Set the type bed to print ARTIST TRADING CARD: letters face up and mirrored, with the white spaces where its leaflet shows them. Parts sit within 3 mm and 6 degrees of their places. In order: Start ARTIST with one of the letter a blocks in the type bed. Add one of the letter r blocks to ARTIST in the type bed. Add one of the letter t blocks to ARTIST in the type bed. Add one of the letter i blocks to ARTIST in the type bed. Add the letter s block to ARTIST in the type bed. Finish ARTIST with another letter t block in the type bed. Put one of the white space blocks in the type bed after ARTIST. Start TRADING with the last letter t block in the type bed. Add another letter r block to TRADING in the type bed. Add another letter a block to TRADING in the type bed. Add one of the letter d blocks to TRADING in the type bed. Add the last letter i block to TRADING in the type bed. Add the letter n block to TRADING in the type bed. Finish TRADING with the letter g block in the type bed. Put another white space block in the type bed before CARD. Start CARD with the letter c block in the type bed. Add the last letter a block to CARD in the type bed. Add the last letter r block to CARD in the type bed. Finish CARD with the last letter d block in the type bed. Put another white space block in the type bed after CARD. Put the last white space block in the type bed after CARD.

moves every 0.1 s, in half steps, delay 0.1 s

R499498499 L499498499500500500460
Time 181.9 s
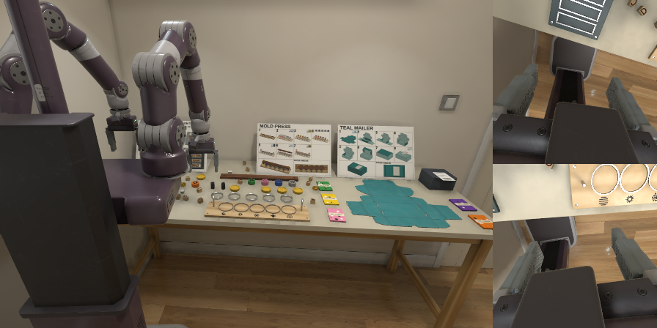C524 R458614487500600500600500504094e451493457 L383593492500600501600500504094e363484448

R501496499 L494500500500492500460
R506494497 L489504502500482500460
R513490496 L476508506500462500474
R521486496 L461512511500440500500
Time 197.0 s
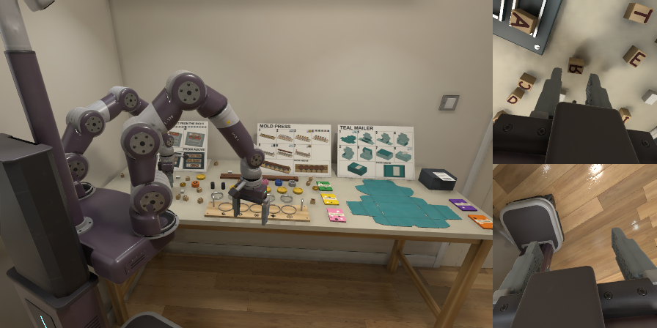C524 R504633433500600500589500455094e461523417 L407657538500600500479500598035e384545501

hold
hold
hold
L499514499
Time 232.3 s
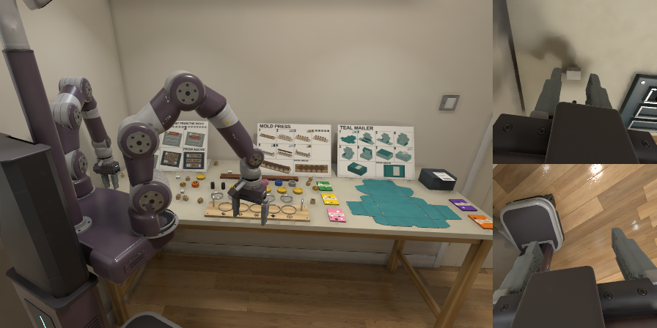C524 R504633433500600500589500455094e461523417 L337657529500600500599500486035e342536500

hold
L499498499
L499502499500492500500
L497508497500476500500
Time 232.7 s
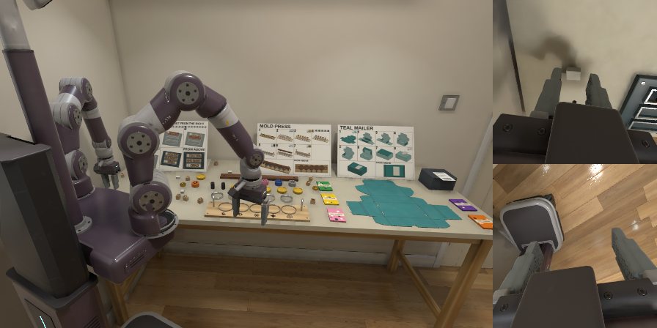C524 R504633433500600500589500455094e461523417 L337657529499600501599501488035e342536500

L497514497500476500500
L499518499500488500500
L499522499
L499522499
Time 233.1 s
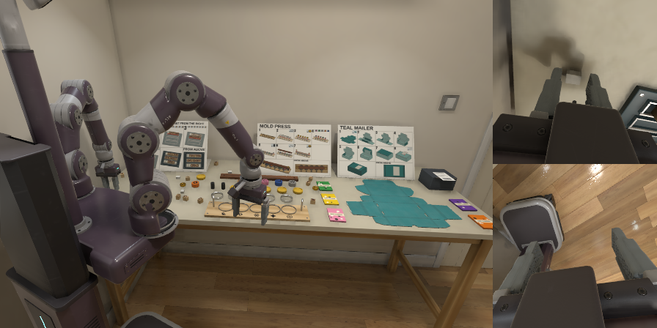C524 R504633433500600500589500455094e461523417 L337661529499600500600501500035e342540502

L500516500
L500510500
hold
hold
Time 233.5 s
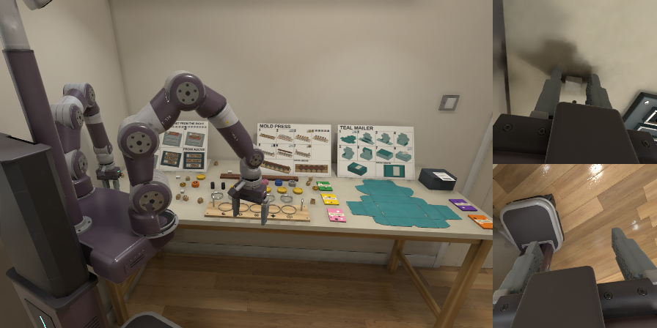C524 R504633433500600500589500455094e461523417 L337664529499600500600501500035e342542504

L500498497501500499483
hold
hold
L499498499500500500495
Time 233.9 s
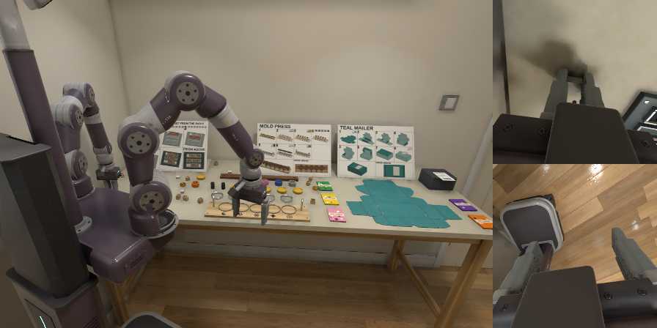C524 R504633433500600500589500455094e461523417 L337664529500600501600500500021e342542504

L499492499
L500456500
L499422499
L499442496
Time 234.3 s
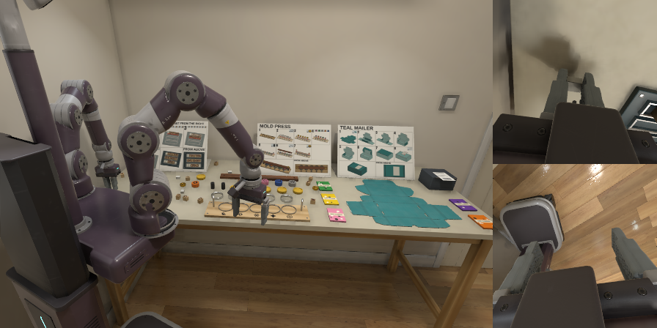C524 R504633433500600500589500455094e461523417 L337655529500600502600500499021e342535498

L500480497
L500498500
hold
hold
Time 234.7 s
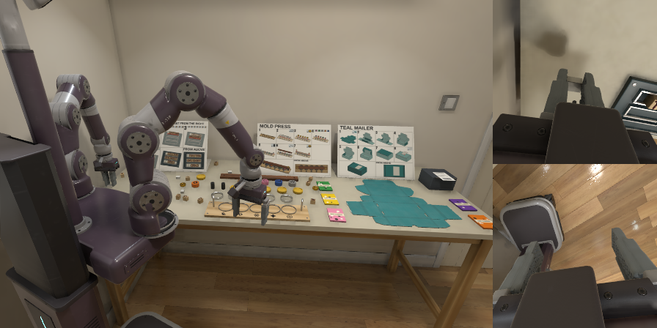C524 R504633433500600500589500455094e461523417 L337653529500600501600500499021e343534497

hold
L509490495500488500500
L520482492500472500500
L536486488500452500500
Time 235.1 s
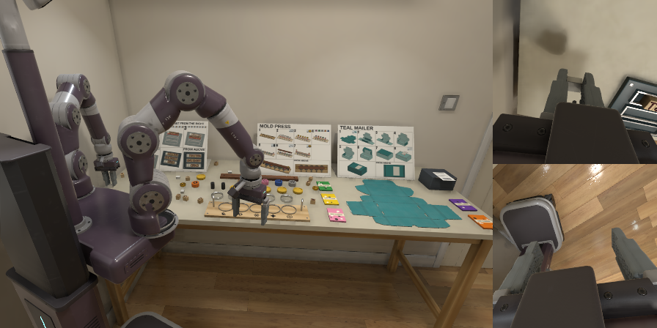C524 R504633433500600500589500455094e461523417 L339651528500600501600500510021e344532496

L550494483500432500500
L561498481499416499500
L567498478500408497500
L569500477500406497500
